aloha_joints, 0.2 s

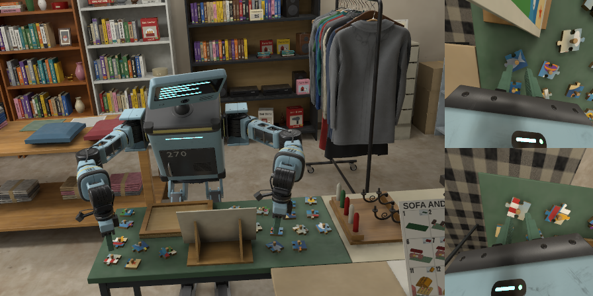R joints 119 26 -89 55 -92 89 -82, 670 -251 69, -1 0 -100, -93 -37 1, 26. L joints 122 44 -93 61 -80 86 101, 635 364 86, -2 -15 -99, -99 11 1, 26. Torso joints 331. Base. Camera 1976 233 962, -93 -3 -38, -1 100 -6
[2.136, 0.763, -1.620, 1.069, -1.391, 1.507, 1.757, 0.24, 2.080, 0.460, -1.554, 0.967, -1.605, 1.545, -1.440, 0.24, 0.331, 0.000, 0.000, 0.000]

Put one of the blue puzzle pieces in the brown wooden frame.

[2.114, 0.769, -1.617, 1.083, -1.393, 1.462, 1.868, 0.24, 2.080, 0.461, -1.554, 0.968, -1.605, 1.545, -1.439, 0.24, 0.331, 0.000, 0.000, 0.000]
